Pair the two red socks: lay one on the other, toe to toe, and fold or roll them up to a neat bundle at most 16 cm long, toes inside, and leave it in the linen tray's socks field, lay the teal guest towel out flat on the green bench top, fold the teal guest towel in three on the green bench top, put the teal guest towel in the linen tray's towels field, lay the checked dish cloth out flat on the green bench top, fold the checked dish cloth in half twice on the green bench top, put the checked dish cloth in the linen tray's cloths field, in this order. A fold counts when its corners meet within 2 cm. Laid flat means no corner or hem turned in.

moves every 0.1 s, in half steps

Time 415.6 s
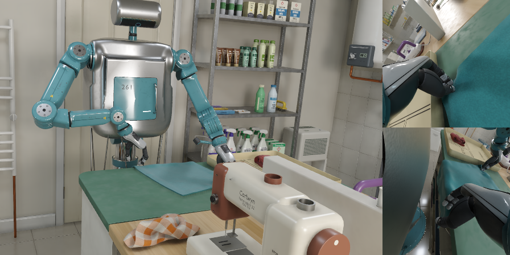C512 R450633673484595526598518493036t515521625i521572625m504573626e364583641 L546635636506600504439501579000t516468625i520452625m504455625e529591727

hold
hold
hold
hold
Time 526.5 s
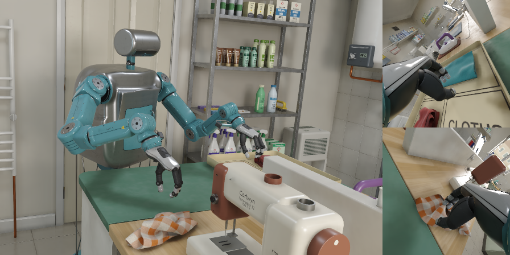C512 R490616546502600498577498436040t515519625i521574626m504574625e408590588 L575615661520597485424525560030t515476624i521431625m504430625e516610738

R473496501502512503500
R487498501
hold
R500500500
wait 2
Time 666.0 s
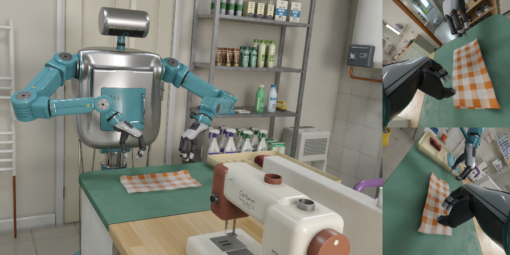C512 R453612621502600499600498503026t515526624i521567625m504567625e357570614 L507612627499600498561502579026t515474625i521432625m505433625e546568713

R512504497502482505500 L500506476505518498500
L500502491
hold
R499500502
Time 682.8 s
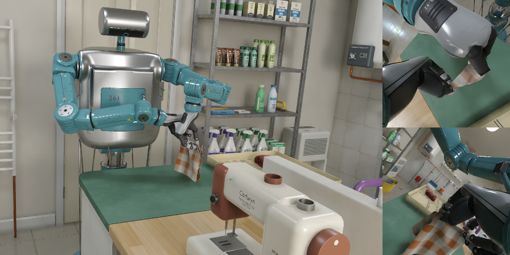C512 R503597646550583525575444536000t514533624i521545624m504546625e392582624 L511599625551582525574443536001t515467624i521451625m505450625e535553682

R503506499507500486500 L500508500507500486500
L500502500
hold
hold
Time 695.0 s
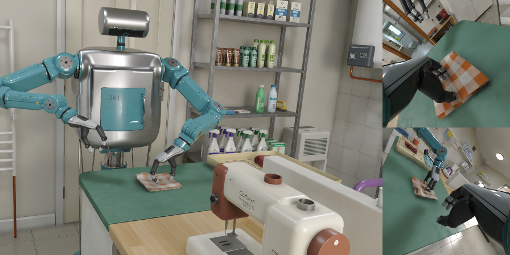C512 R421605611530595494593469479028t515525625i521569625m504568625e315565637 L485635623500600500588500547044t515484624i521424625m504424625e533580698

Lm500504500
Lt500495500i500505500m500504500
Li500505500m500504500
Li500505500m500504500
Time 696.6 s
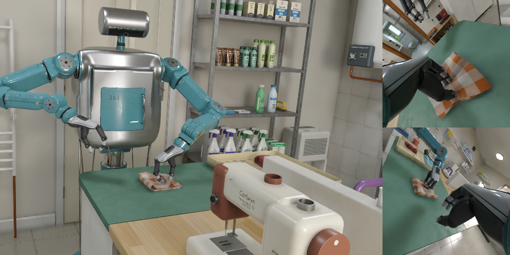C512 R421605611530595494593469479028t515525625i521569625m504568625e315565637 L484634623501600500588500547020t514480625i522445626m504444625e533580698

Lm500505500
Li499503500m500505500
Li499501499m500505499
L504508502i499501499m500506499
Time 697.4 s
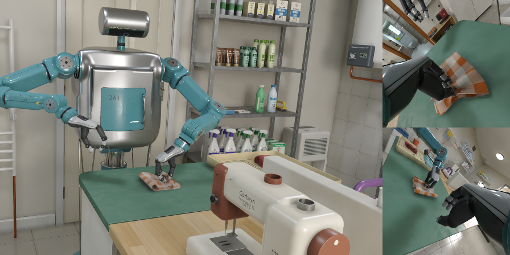C512 R421605611530595494593469479028t515525625i521569625m504568625e315565637 L485635623501600500588499547003t514471624i520455624m504452624e533580698

Lt502485496
Lt502485496i499508497m501504499
hold
Lt502487497i500505498m500501500
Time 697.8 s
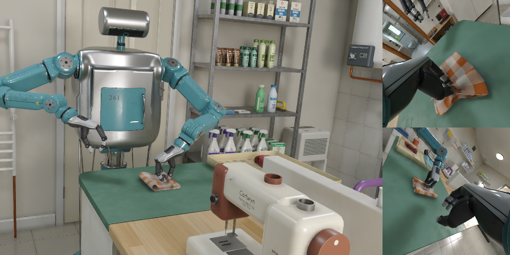C512 R421605611530595494593469479028t515525625i521569625m504568625e315565637 L485635623501600500588499547002t514471624i519456623m505453624e532580698

Lt502497499i502489502m499488501
Lt501508500i502473503m499475502
Lt501513501i501470502m500472502
Lt501516501i500474500m501477500
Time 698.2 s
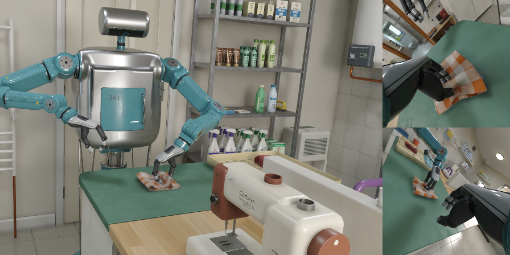C512 R421605611530595494593469479028t515525625i521569625m504568625e315565637 L485635623500600500588500547029t515477624i521434625m504431625e533580698

Lt501514501i500477498m501482499
Lt501511500i500483498m501487499
Lt501510500i500488498m500491499
Li500500501m500495500
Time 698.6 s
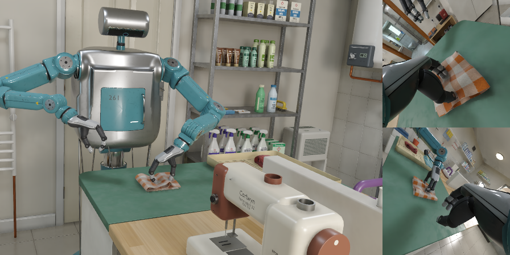C512 R421605611530595494593469479028t515525625i521569625m504568625e315565637 L484635623500600500588500547055t515485624i521414623m505416624e532580698

Lt501501501i500502502m499495501
Lt501490500i500508502m499502501
Lt501483498i500511500m500506500
Lt501481497i500512499m500508500
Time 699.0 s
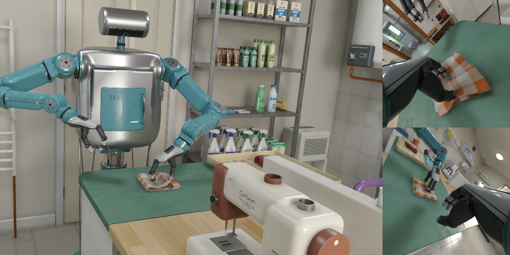C512 R421605611530595494593469479028t515525625i521569625m504568625e315565637 L485635623501600500588500547042t515477623i521422625m504418624e532580698

L501506503
Li500506500m500504500
Lt500498500i500503500
Lt500502501i500501500
Lt500504502
Lt500504502i500499501
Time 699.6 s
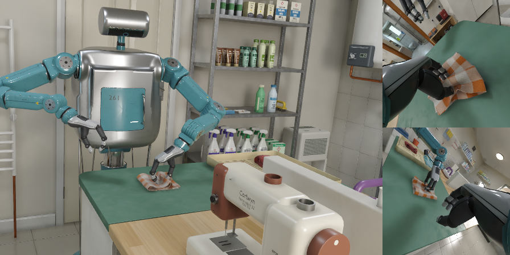C512 R421605611530595494593469479028t515525625i521569625m504568625e315565637 L484635623500600500588500547029t516469623i521427625m504423624e532580698

Lt500504502m500501501
hold
hold
Lm500502500
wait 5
L502504501504500495500
L498502499509500486500
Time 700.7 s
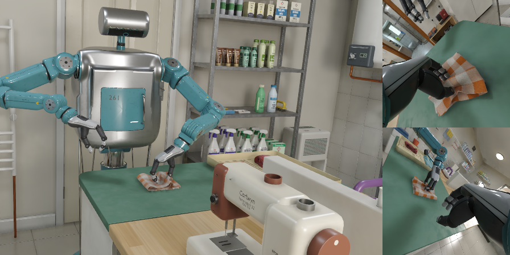C512 R421605611530595494593469479028t515525625i521569625m504568625e315565637 L484634623501600501588499547029t516470624i521427626m504425625e532580697

L496502498512500479500
L495502497513500477500
L495504497514500476500
L496506498514500476500i500499500
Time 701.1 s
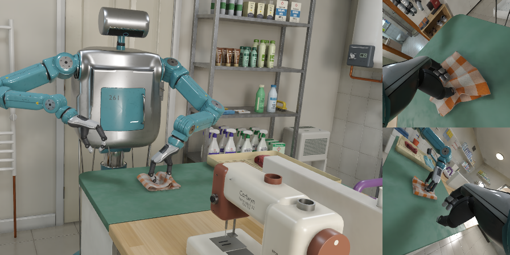C512 R421605611530595494593469479028t515525625i521569625m504568625e315565637 L484634623516598509587482546030t516472624i521428625m504426625e530577691

L498506499511500481500
hold
L504508502503500495500
hold
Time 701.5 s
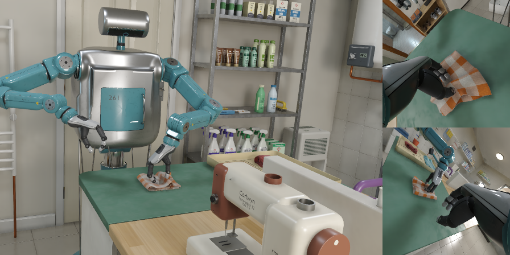C512 R421605611530595494593469479028t515525625i521569625m504568625e315565637 L483633623524596513585473545030t516472624i521428625m504426625e527575687

hold
L504508502
L500506500
L496506498
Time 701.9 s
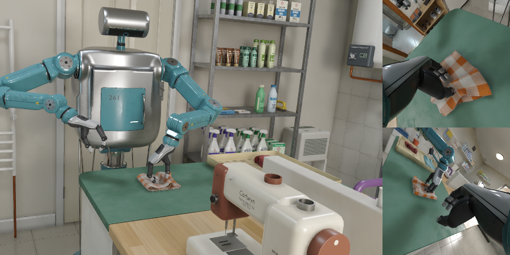C512 R421605611530595494593469479028t515525625i521569625m504568625e315565637 L483633623524596513585473545029t516472624i521429625m504426625e527575687

L493506497
L493506497i500498501
L491506496
L491506496
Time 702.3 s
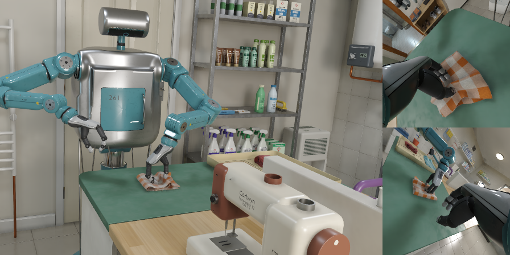C512 R421605611530595494593469479028t515525625i521569625m504568625e315565637 L481633622525596513585472545028t516472624i521431625m504428624e526576685

L491508496m500498501
L493506497t500499500
L492506498m500498501
L492506498i501496501
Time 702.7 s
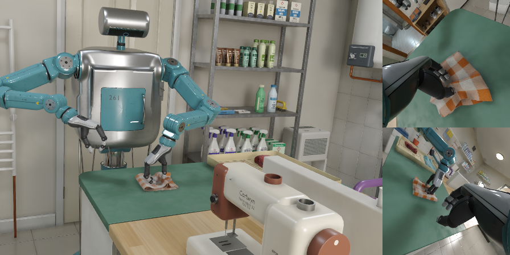C512 R421605611530595494593469479028t515525625i521569625m504568625e315565637 L480633621525596513585472545026t516472624i520432625m504429624e525576684

Lm500498501
hold
Lm500498501
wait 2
L500494500t499499500
L500482500
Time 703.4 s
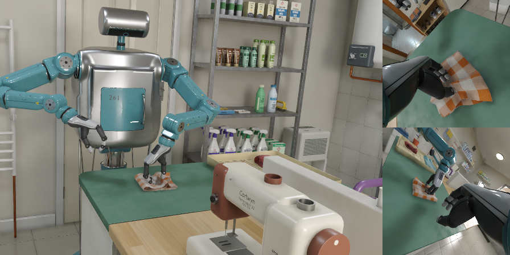C512 R421605611530595494593469479028t515525625i521569625m504568625e315565637 L479633621525596513585472545027t516471624i521431625m505428625e525576684

L500474500i500498500
L502470501499500502500t500506500m500502500
L508470502496498509500t500512500i500495500m500497500
L513472504490498517500t500512500i500494500m500495500
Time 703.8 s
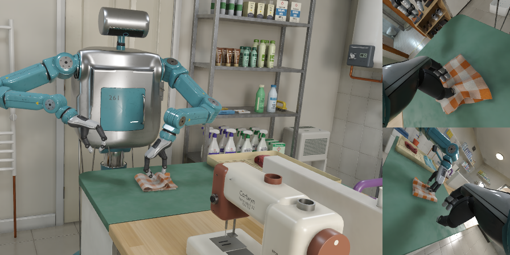C512 R421605611530595494593469479028t515525625i521569625m504568625e315564637 L480627621522597512586475545033t515475624i521428625m505428625e527574685

L524472509488500521500
L535472515488500521500
L542476518490500522500
L544480519490500522500
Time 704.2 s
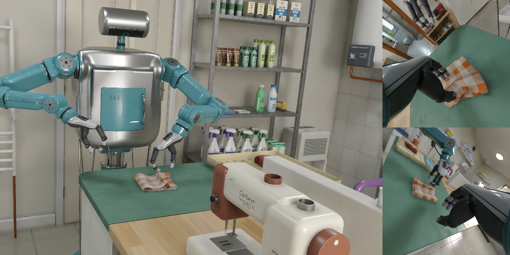C512 R421605611530595494593469479028t515525625i521569625m504568625e315564637 L486621623506600503588493547045t515483624i521423625m505422625e535574695

L530488512493498514500
L511496505
L500500500500500500500
hold
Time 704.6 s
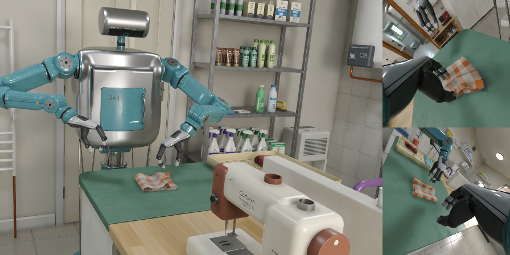C512 R421605611530595494593469479028t515525625i521569625m504568625e315564637 L489619625500600500588500548046t515483624i521423625m505422625e537574700

R504500502t500498500i500502500m500502500 Lt500496500i500503500m500503500
R526502506503510504500t500493500i500507500m500508500 L504502502501500498500t500494500i500505500m500505500
R551506509505522509500t500487500i500513500m500513500 L506502501502502496500i500505500
R565506511506530510500t500483500i500517500m500517500 L506504501502502496500t500495500i500505500m500505500
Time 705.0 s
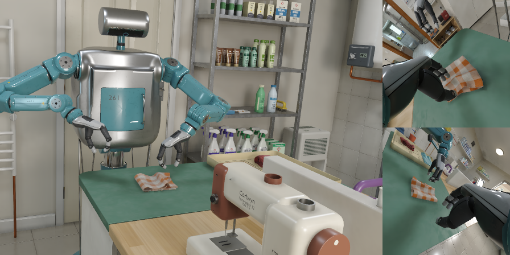C512 R425606612528596494592471474036t515521625i521573626m504573625e320572635 L490620625501600500588499548038t515479624i521426625m505426625e537574699

R567506512505530509500t500485500i500514500m500514500 L506504501t500499500i500502500m500501500
R564508511505530507500 L505504503502502496500t501494499i500505499m500502499
R558508508505530507500 L505502503t500499500i500501500m500501500
R555512506506530510500 L504504502502500496500t501494499i500505499m500503499
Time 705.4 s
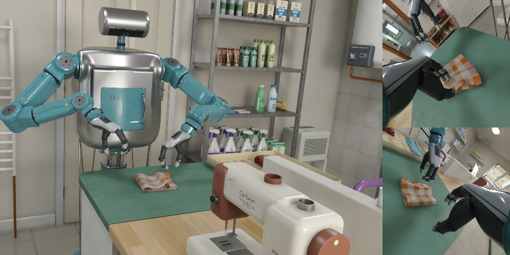C512 R440608614520598493585480451069t515505625i521589626m504589625e340588633 L491620625504600502589496546029t515474624i521432625m505429625e537574699

R555516506505528509500 L505506503502500496500t500501500i500499500m500501500
R551520509505528509500 L505508503502502496500m500501500
R548520510505528509500 L504510500
R547520509506528510500 L503510499501502498500
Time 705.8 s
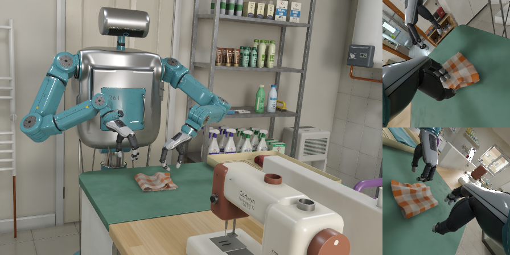C512 R451612616511599494573488433069t515504625i521589626m504589625e360596633 L493622626506600503589493546029t515475624i521431625m505430625e537574699

R545520508506530510500 L502512501504502497500
R540522504505530509500 L502512501
R537524502505528509500 L502510501502500496500
R532524502505528507500 L504510502502500496500
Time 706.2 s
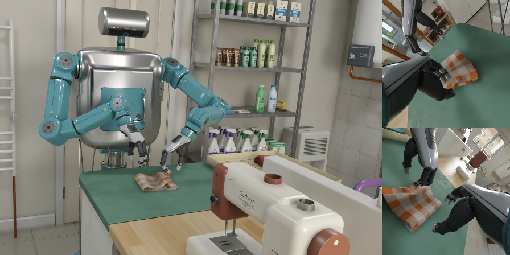C512 R459616616504600497557496418069t515504625i521589626m504589625e376599636 L493624626508600504589491545029t515475624i521431625m505430625e537574698

R528524502505526507500 L504510502502502496500
R525528503503520504500 L502514501
R522532504501514503500 L500518500
R520536505500510500500 L500520500
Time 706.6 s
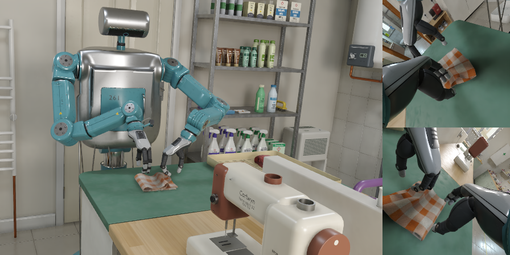C512 R465622617500600500543500410069t515504625i521589626m504589625e385600640 L494627626510599505589489544029t515475624i521431625m505430625e536575698

R518538504500508500500 L500522500
R514542502500508500500 L500526500
R511540501498508499500 L500524500
R506526501 L499516502
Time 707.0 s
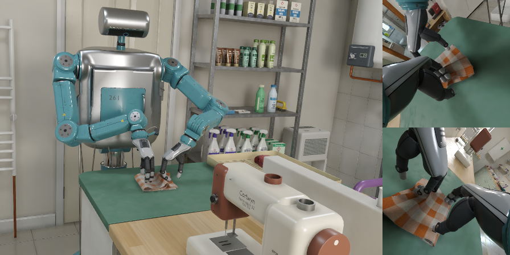C512 R468631618500600500538500407069t515504625i521589626m504589625e388601644 L494632626509599505589489544029t515475624i521431625m505430625e535577698

hold
L500500500
hold
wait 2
L500502500
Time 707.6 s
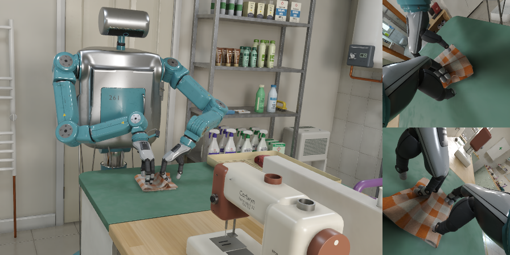C512 R468632618500600499537499407069t515504625i521589626m504589625e388602644 L494633626510599505589489544029t515475624i521431625m505431625e535577698

L500506500
L500510500
L502510501
L502512501m499500501
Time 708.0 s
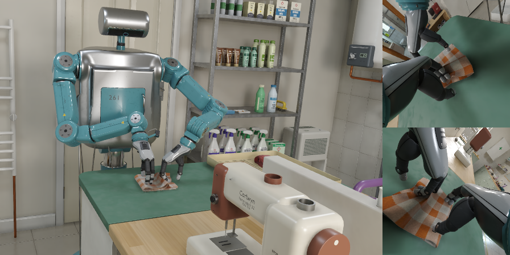C512 R468632618500600499537499407069t515504625i521589626m504589625e388602644 L493634626509599505589490544029t515475624i521432625m505431625e534578698

Li500499501
L504510502m499499501
hold
Lm500497501
Li500497501
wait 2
R503504495503502499500e502496492 Li500497501
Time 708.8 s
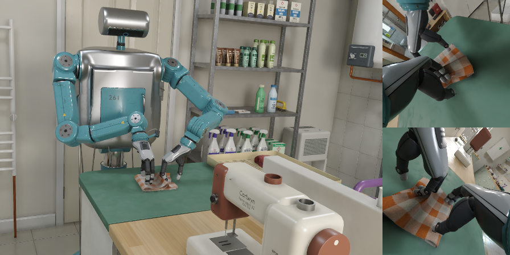C512 R468632618500600499537499407069t515504625i521589626m504589625e388602644 L493634626509600504589490544028t515475624i521432625m504431625e534578698

R504506491 Lm500497501
R503504493502500501500 Li500496501
Lm500497502
L504510502
hold
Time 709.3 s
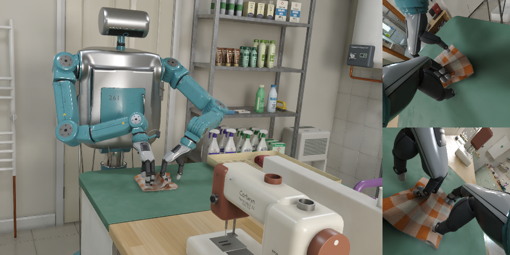C512 R469633617500600501537501407069t515504625i521589626m504589625e388601643 L494634626509600504589490544029t515475624i521431626m504431625e534578698

L502510501m499497501
Li499496501
hold
R501502498
R501504498 Lm500497501
hold
R500504500 Li500496500
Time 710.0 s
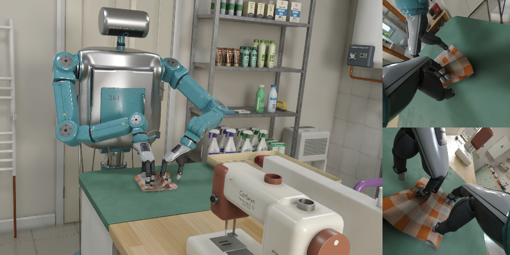C512 R469633617500600501537501407069t515504625i521589626m504589625e388601643 L494634626509600504589490544029t515475624i521431626m504431625e534578698

R500504500
R499504497
R501504498 Li501496501m500497501
hold
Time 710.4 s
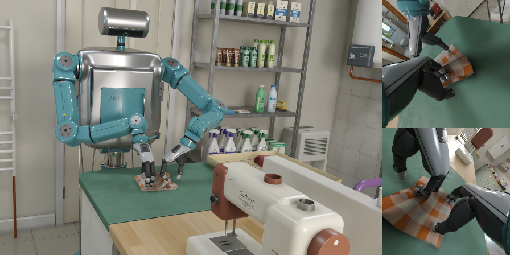C512 R469634617500600501537501407069t515504625i521589626m504589625e388601643 L494634626509600504589490544029t515475624i521431625m504431625e534578698

hold
Lm500497501
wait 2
R499502497
R495502496
R491504496
R489504495
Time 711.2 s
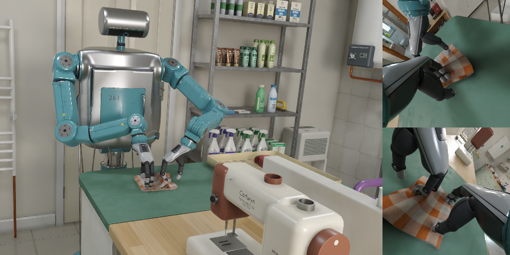C512 R468634616500600501537500407069t515504625i521589626m504589625e387601643 L494634626509600504589490544030t515475624i521431625m504430625e534578698

R491504496
R492504494i500501500
R490504493m500501500 Li499497500
R489504495
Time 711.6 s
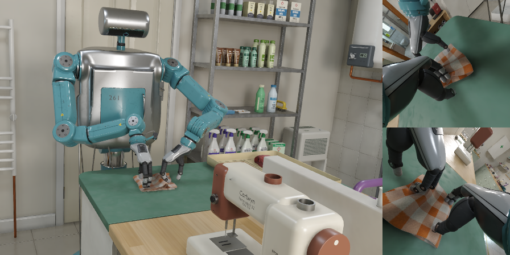C512 R466634616500600500537500407070t515504625i521589626m504589625e385602643 L494634626509600504589490544030t515475624i521430625m504430625e534578698

R489504495 Lm500498501
R489504495 Li500497501
R489504495
R489504495t499500499m499500500 Li500498501
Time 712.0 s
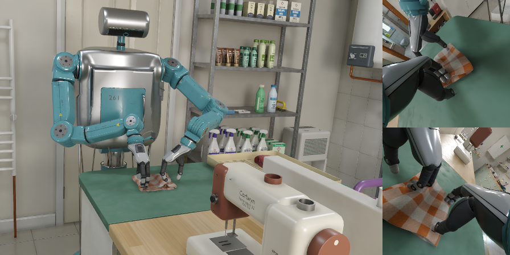C512 R464634615500600501537500407070t516504625i521590626m504590625e383602643 L494634626509600504589490544030t515475624i521430625m504430625e534578698

R492504494 Lm500499501
Ri500500499
hold
R498504499t498500500
Rm501500500 Li501498501
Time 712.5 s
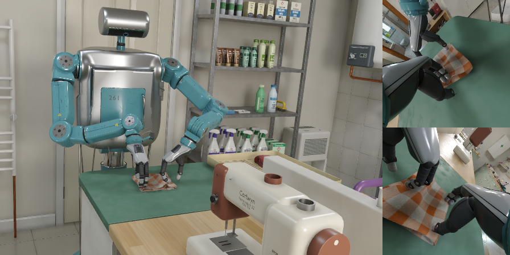C512 R463634614500600501537501407070t516504624i521590625m504590625e382602642 L493634626509600504589490544030t515475624i521430625m504431625e534578698

R498496499 L502506501m499498501
R500484500i499500501 L502496501
R501474498t498500501 L502488501
R503470499t500500501 L500480500i500499500
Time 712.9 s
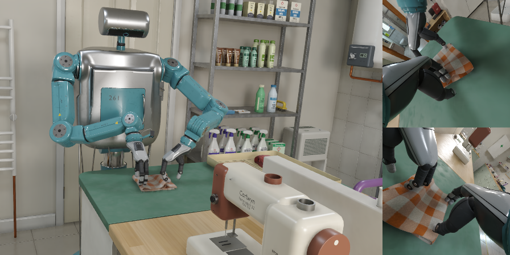C512 R463631614500600501536501407070t514504624i521590625m504590625e383601642 L494633626509599505589489544031t515475624i522429626m503429626e535577698

R498470499498498499500i500499500 L502474501498494499500i500501499m500501499
R493470497496494498500t501500500 L503474504496484503500m501502499
R487470496493492497500 L505476507495476506500i500502499
R478470494493492497500 L510476511496474509500
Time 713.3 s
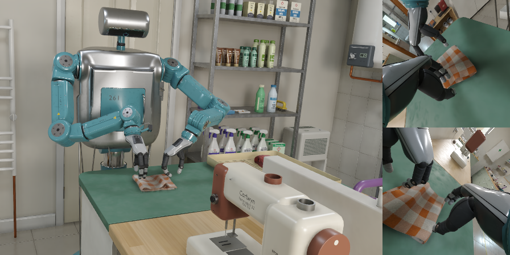C512 R462625613502600498540497408070t515504625i521589625m504590625e381601640 L494627627507600503584492553030t515475624i522430625m504430625e538576702

R469472492493490497500 L514476513495474506500
R464472487493490497500 L514476513495476506500
R470478488494492499500 L511482510497482507500
L506492505498490504500
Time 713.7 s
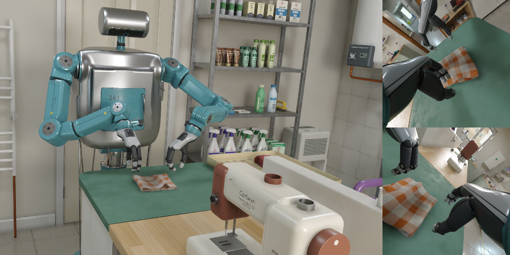C512 R455619611504600493546492411070t515504624i521589625m505590625e373600637 L497622629502600501574498567029t515475624i522431625m504431625e541575709

R498498499
hold
hold
R509500504500486500500e494490488 L501494503500496500500
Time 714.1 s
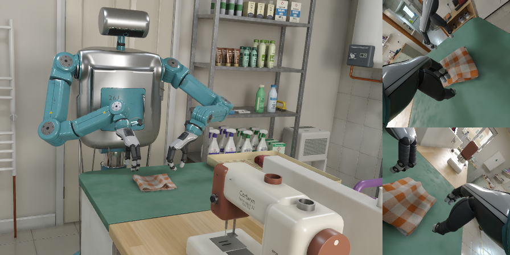C512 R455619611504600493547492412070t515504624i521589625m505590625e373600637 L497622629501600501573499568029t515475624i522431625m504431625e542575710

R517498506502472501500 L504488506500490500500
R519500507502466501500 L506488510500488500500
R519502507502466501500 L506490510500488500500
R518502509501466503500 L506492510499488502500
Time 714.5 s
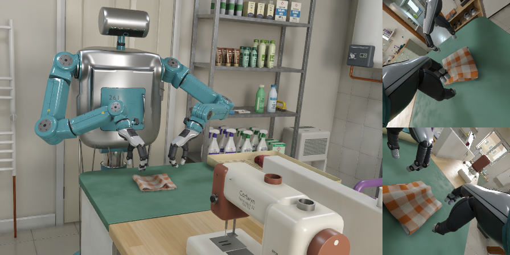C512 R459619613504600494567493427070t515504624i521589625m505590625e371597634 L498619631501600500567499574029t515475624i522431625m504431625e543574713

R515500510501466503500 L506492510500486500500
R518500509500466500500 L506494512500486500500
R519500507500466500500 L506494512500488500500
R516502508502466501500 L509496513500488500500
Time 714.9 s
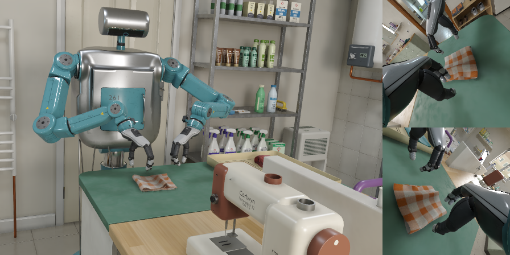C512 R463619615504600495584494446070t515504624i521589625m505590625e371594631 L500618634501600500559499581029t515475624i522431625m504431625e544573716

R516502508501466503500 L510496511500488500500
R515504505501466503500 L508496511500488500500
R515504505502466501500 L506498510500488500500
R513504506502466501500 L508498511500488500500
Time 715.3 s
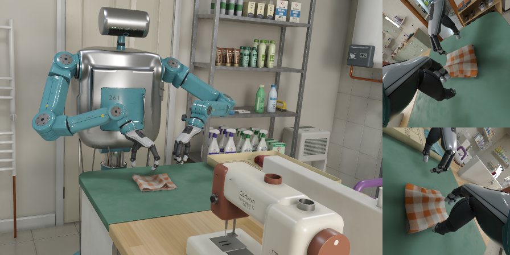C512 R466620616503600497595496469070t515504624i521589625m505590625e371591627 L501617636501600500552499586029t515475624i522431625m504431625e545573720

R513502506502466501500 L511500510500488500500
R513502504501466503500 L509498509499488502500
R515502505501466503500 L508496511499488502500
R514504507502466501500 L510496511500486500500
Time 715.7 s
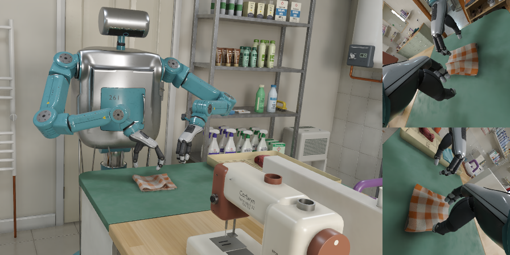C512 R469620617502600499600498494070t515504624i521589625m505590625e373587624 L504617638500600500543500590029t515475624i522431625m504431625e546572724

R514506507502466501500 L508496511500488500500
R513506504501466503500 L507498512500488500500
R513506504501466503500 L509500513500488500500
R511506505502466501500 L509500513500488500500
